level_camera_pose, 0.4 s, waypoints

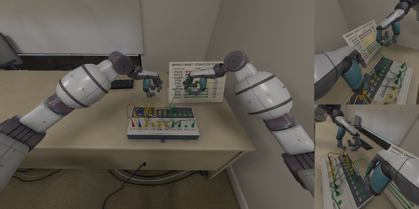R 184 415 505, -28 94 -20, -65 -3 76, 0, tips 25 44 133, 27 68 135, 9 56 78. L -5 419 502, 30 93 -23, -58 -1 -82, 13, tips 24 -35 133, 26 -81 135, 9 -54 93. Base. Head 0 45. Camera 630, 0 71 71, 100 0 0
R546604376472594480435497576000t500500500i500500500m500500500 L499605375530593477442499418013t500500500i500500500m500500500 B500500500 E500500

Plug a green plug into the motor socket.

R545626376471594481435496576000t503518491i504483489 L499605375530593478442499418013
